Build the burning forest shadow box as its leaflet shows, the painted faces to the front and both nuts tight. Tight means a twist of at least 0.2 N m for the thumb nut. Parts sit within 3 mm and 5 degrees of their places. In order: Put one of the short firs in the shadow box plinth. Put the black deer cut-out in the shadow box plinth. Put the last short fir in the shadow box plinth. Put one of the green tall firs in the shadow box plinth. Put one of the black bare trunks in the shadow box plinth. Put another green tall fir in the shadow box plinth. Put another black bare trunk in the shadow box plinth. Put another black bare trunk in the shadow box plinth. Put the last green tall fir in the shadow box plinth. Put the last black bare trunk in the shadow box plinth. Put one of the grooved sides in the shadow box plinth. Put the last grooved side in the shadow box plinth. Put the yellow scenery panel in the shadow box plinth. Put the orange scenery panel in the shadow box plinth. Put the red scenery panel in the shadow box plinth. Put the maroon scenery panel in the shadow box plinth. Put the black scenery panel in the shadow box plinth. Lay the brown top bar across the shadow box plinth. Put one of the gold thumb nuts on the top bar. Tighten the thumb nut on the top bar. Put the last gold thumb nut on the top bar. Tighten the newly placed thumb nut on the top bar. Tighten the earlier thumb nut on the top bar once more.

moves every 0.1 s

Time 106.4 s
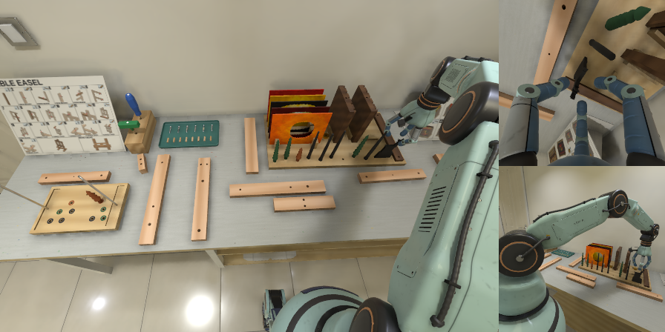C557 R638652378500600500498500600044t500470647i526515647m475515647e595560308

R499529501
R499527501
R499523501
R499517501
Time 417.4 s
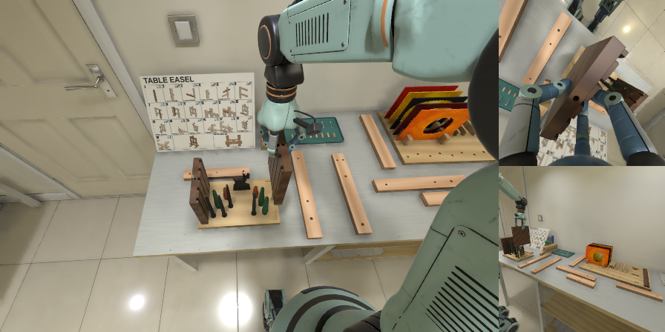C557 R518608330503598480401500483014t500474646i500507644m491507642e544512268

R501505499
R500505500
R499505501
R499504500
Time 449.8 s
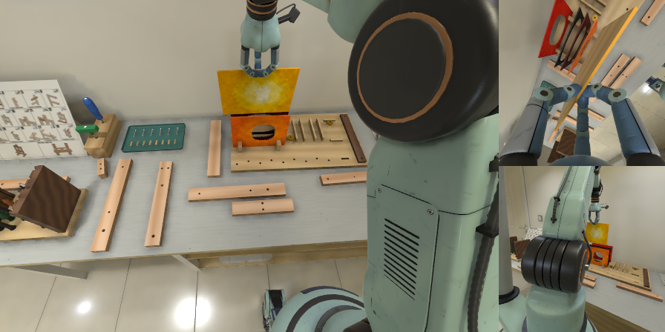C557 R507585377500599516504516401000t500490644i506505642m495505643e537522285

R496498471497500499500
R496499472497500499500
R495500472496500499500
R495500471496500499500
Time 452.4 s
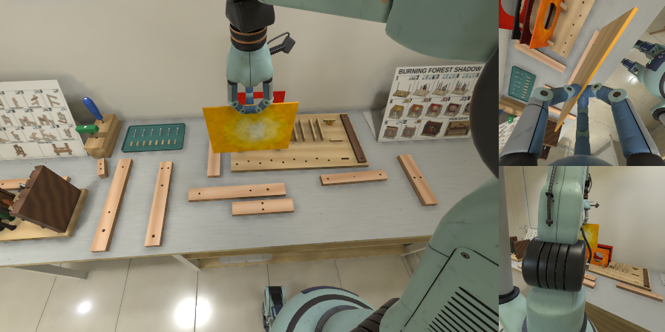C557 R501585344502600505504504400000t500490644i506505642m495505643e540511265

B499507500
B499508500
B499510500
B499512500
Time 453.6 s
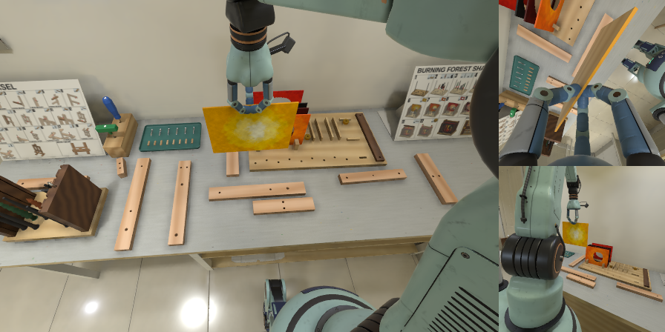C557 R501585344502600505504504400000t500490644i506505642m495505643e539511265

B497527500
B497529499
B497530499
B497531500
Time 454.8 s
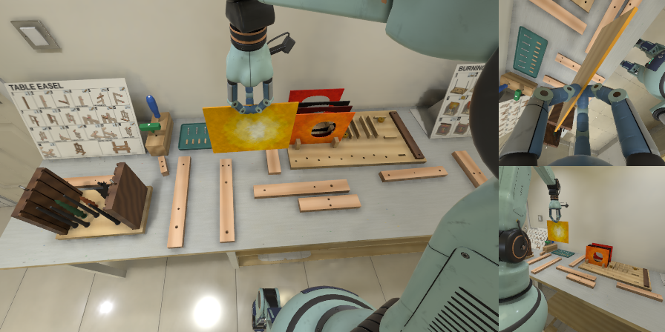C557 R501585344502600505504505400000t500490644i506505642m495505643e538511265

B495540500
B495540499
B496540499
B496541500
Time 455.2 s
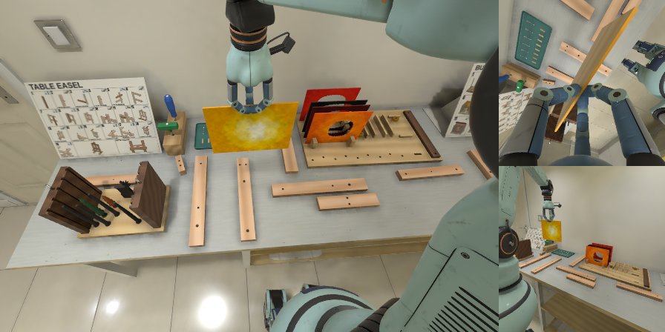C557 R501585344502600505504505400000t500490644i506505642m495505643e541511265

B496541500
B495541499
B495540499
B495541500
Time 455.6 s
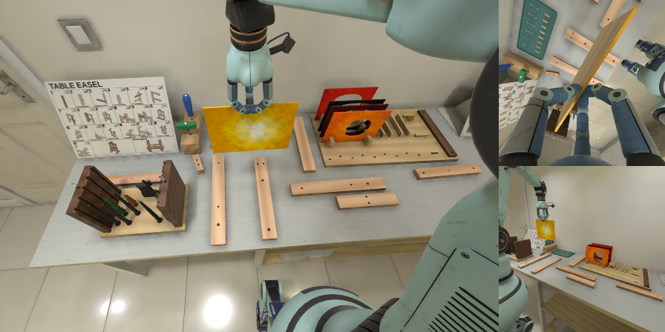C557 R501585344502600505504504400000t500490644i506505642m495505643e541511265

B496541500
B496541499
B496540499
B496539500
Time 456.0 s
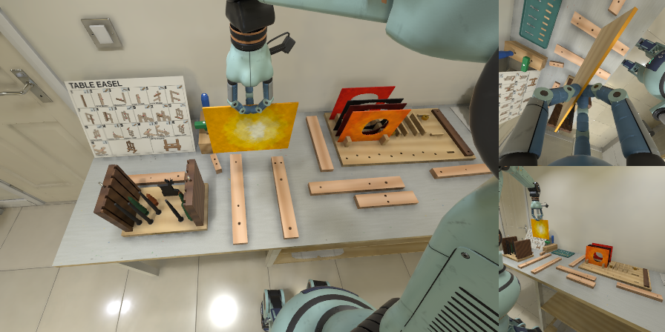C557 R501585344502600505504504400000t500490644i506505642m495505643e541511265

B496539500
B495539499
B495538499
B496537500
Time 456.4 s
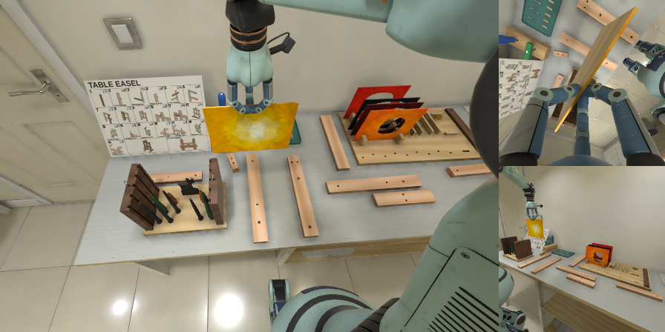C557 R501585344502600505504504400000t500490644i506505642m495505643e541511265

B496536500
B496536499
B497534499
B497533500
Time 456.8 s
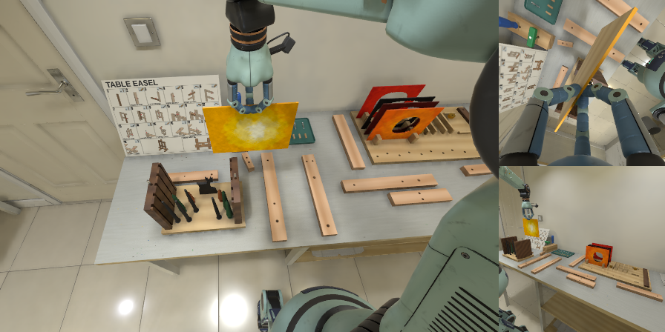C557 R501585344502600505504505400000t500490644i506505642m495505643e541511265

B496532500
B496531500
B497530499
B497528499
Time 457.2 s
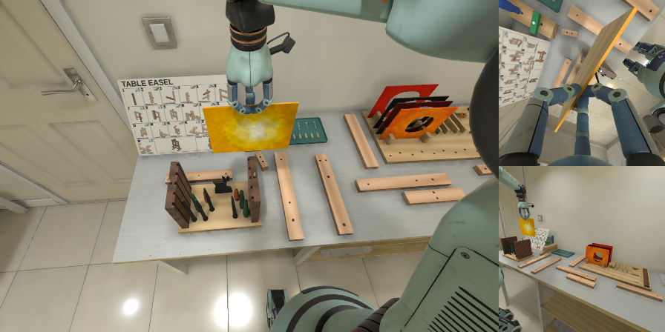C557 R501585344502600505504505400000t500490644i506505642m495505643e541511265

B497527500
B497526500
B498523500
B498522500
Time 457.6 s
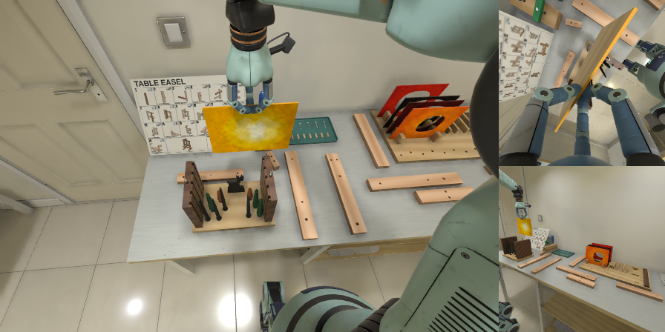C557 R501585344502600505504505400000t500490644i506505642m495505643e541511265

B498521500
B498519499
B498517499
B498515500
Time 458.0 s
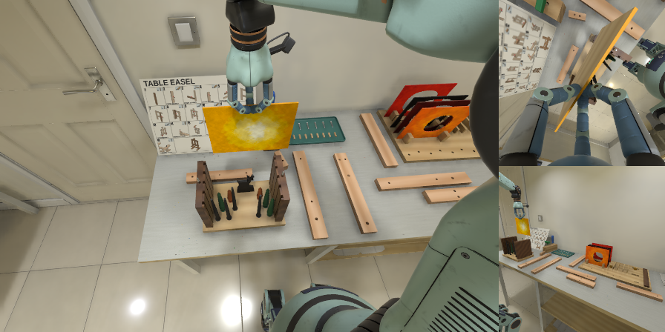C557 R501585344502600505504505400000t500490644i506505642m495505643e540511265

B498513500
B499512500
B499510500
B499508500
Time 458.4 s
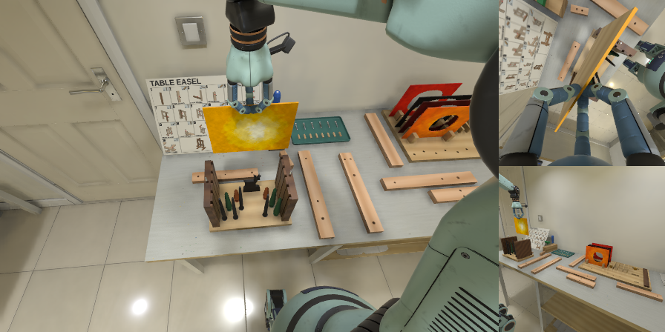C557 R501585344502600505504505400000t500490644i506505642m495505643e541511265

B499506500
B500504500
hold
hold
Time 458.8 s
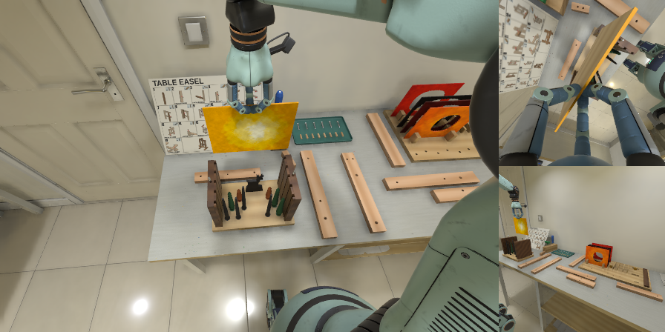C557 R501585344502600505504505400000t500490644i506505642m495505643e541511265

hold
hold
hold
hold
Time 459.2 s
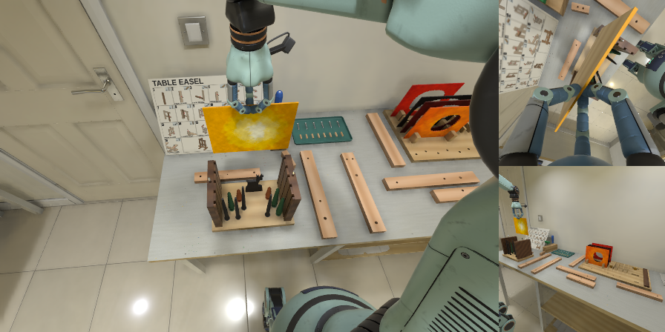C557 R501585344502600505504505400000t500490644i506505642m495505643e541511265

R500500500
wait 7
R500501499
R500503498
R500506497
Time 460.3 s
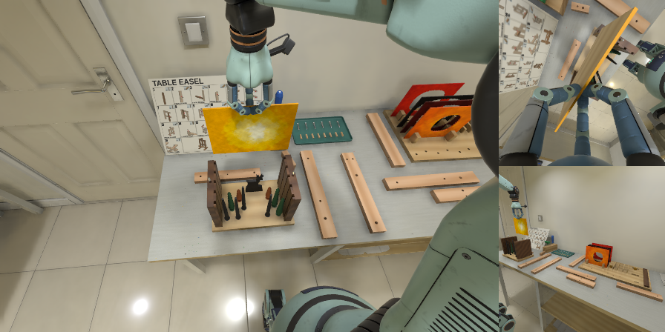C557 R501585344502600505504505400000t500490644i506505642m495505643e541511265

R500508496500499500500
R500508496
R500509496
R500509497500500501500
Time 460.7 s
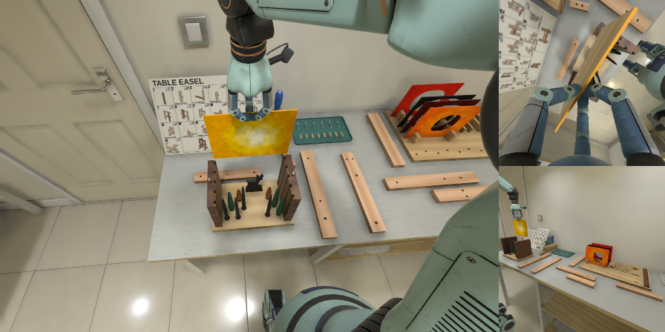C557 R501589342502600505505505400000t500490644i506505642m495505643e541510264

R500508498
R500507500
R500505500
hold
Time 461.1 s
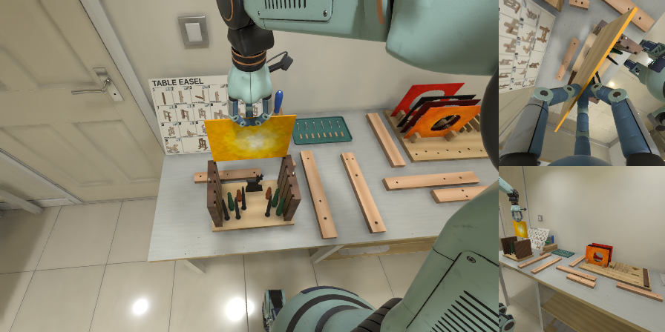C557 R501592342501600505505505400000t500490644i506505642m495505643e541510264

hold
hold
R500500500
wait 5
R499501499
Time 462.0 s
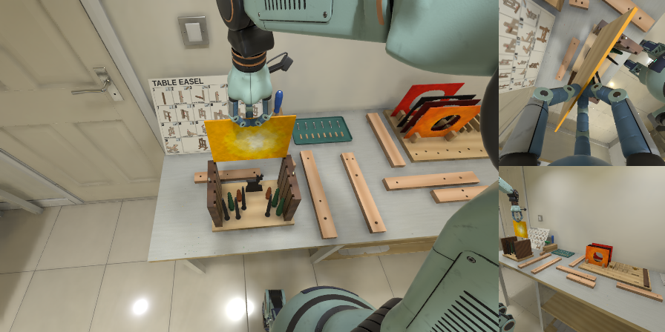C557 R501593342501600505505505400000t500490644i506505642m495505643e541510264

R499502499
R500503499
R500503500
R500503500
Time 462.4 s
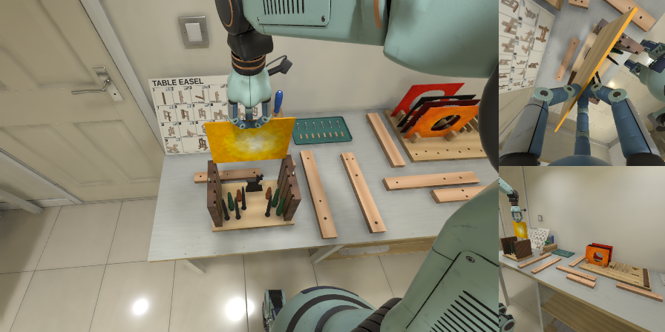C557 R501594341501600505505505400000t500490644i506505642m495505643e541510264

R500503500
R500503499
R500503499
R500503500
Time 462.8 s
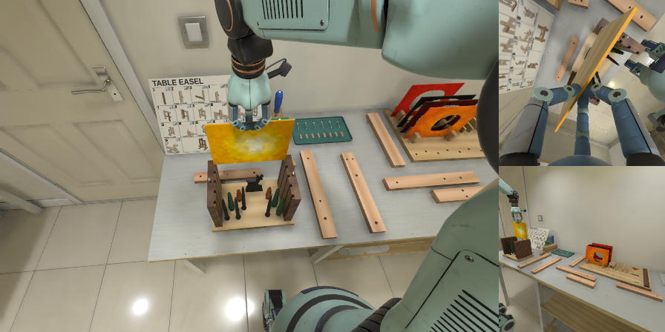C557 R501595341501600505505505400000t500490644i506505642m495505643e541511265

R500503500
hold
R500500500
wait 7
R500501500
R500504500
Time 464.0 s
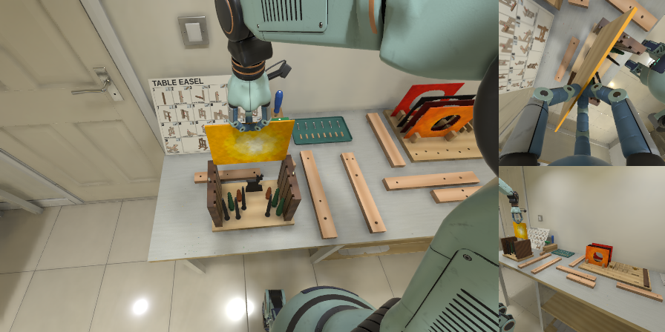C557 R501596341501600505505505400000t500490644i506505642m495505643e541511265

R500506500
R500505500
R500504500
R501505500
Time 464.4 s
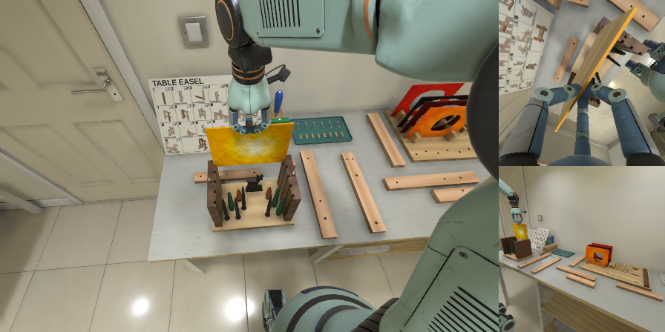C557 R501599341501600505505505400000t500490644i506505642m495505643e540511265

R501505500
R500505500
R499505500
R499506500
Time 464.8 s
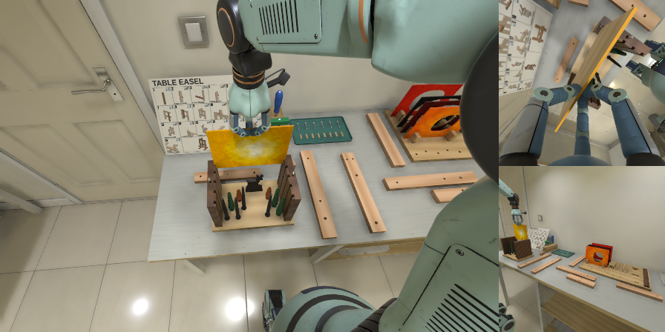C557 R501601341501600505505505400000t500490644i506505642m495505643e540511266

R500506500
R500506500
R500505500
R500505500
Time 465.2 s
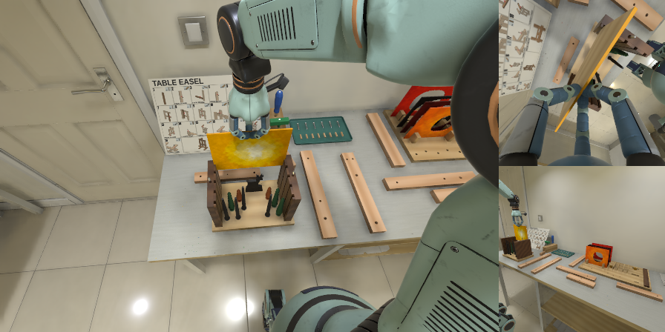C557 R501604341501600505505505400000t500490644i506505642m495505643e540512267

R500505501
R500505501
R500505500
R500505500
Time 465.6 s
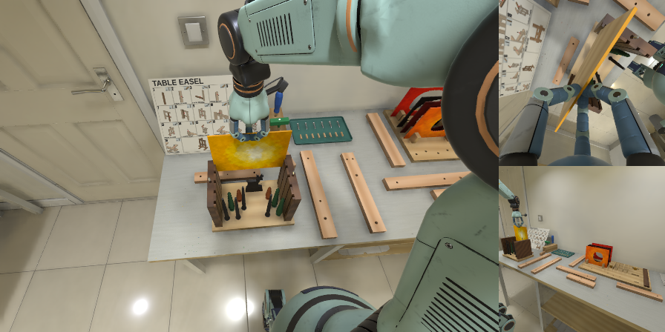C557 R501606341501600505505504400000t500490644i506505642m495505643e539512268

R500505500
R500505500
R500505500
R500506500
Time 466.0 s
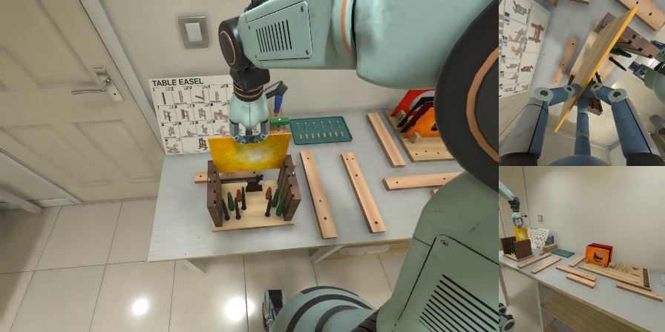C557 R501608342501600505505505400000t500490644i506505642m495505643e539512268

R500506500
R500506500
R500505500
R500505499
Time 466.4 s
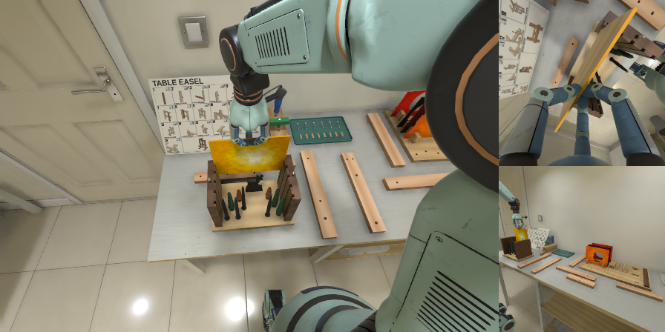C557 R501611342501600505505505400000t500490644i506505642m495505643e538513269

R500506499
R500505500
R501505500
R501505500
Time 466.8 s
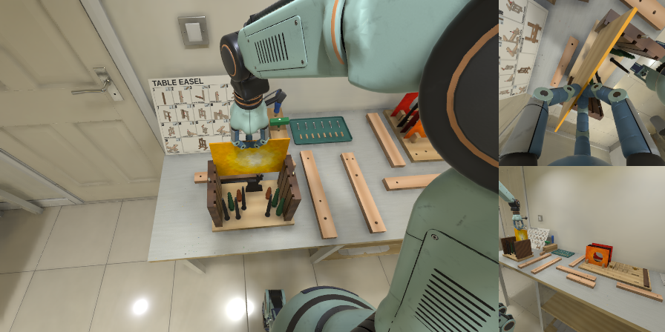C557 R501614341501600505505505400000t500490644i506505642m495505643e538513270

R500505500
R500505499
R500505499
R500505499
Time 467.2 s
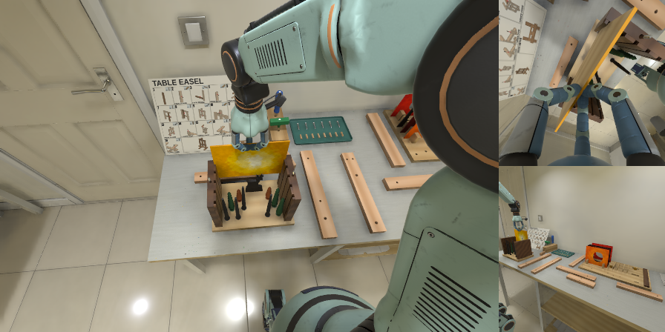C557 R501616341501600505505504400000t500490644i506505642m495505643e538513271

R500506500
R500506500
R500506499
R500505499
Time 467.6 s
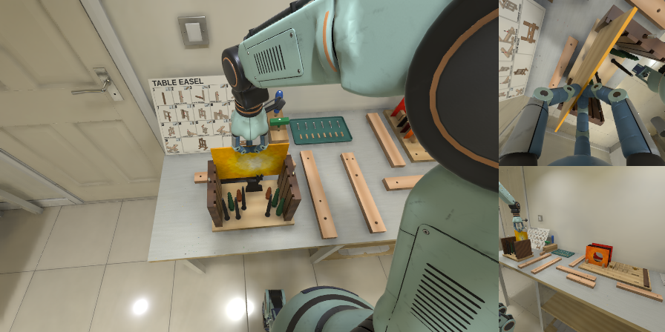C557 R501618341501600505505505400000t500490644i506505642m495505643e537514272

R501505500
R501506500
R500506500
R500506500
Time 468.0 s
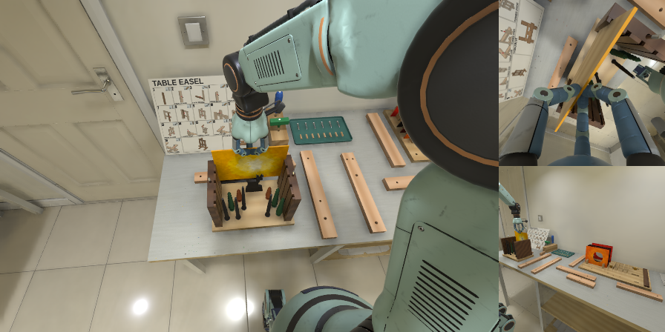C557 R501621341501600505505505400000t500490644i506504642m495505643e537515273

R500506500
R499505500
R499505500
R500506500
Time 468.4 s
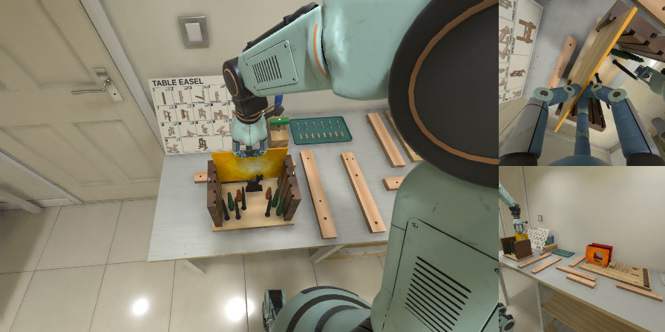C557 R501624341501600505505505400000t500490644i506504642m495505643e536515274

R500506500
R500506501
R500506501
R500505500
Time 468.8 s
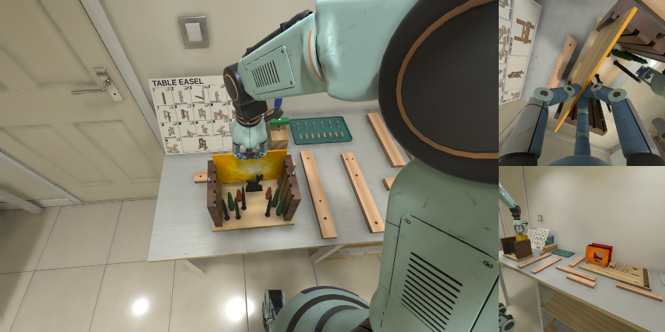C557 R501626341501600505505505400000t500490644i506504642m495505643e536516275

R500505500
R500506500
R501506500
R500506500
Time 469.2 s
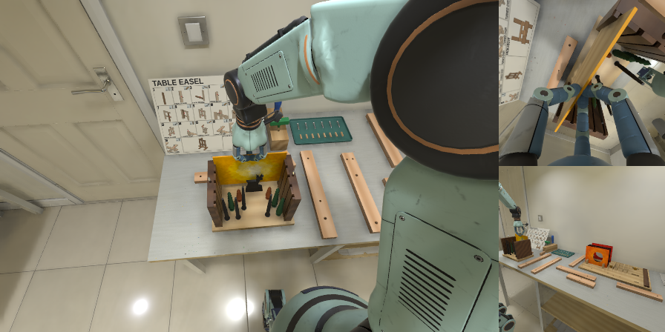C557 R501629341501600505505505400000t500490644i506504642m495505643e535517276

R500505500
R500505500
R500505500
R499505500
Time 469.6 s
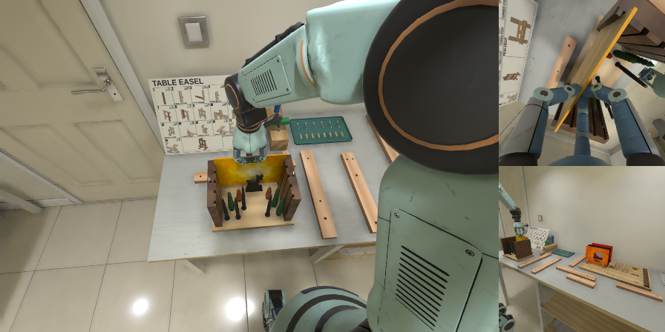C557 R501632341501600505505504400000t500490644i506504642m495505643e534518277

R499505500
R500506500
R501506500
R500506500
